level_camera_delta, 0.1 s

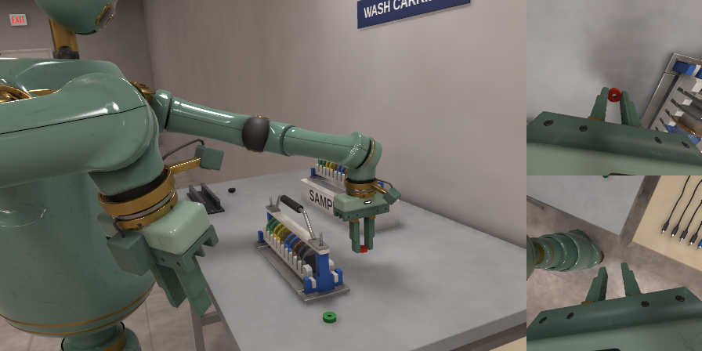R -101 231 399, 17 95 25, 83 0 -56, 26. L 191 384 832, 1 100 0, -94 1 -34, 22. Base. Camera 434, -2 24 97, 100 8 0

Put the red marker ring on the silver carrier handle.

R500500500 L499496500500500500496
